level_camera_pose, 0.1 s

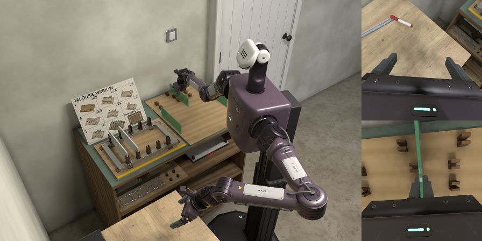R -43 1366 1994, -19 94 28, 82 0 57, 6. L -36 1159 829, -62 77 17, 26 0 96, 110. Base. Camera 1425, -1 63 78, 100 2 0
R489841748481594528582500557006 L491790457438577517526500596110 B500500500

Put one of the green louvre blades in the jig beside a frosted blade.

R489840749481594528582500557000
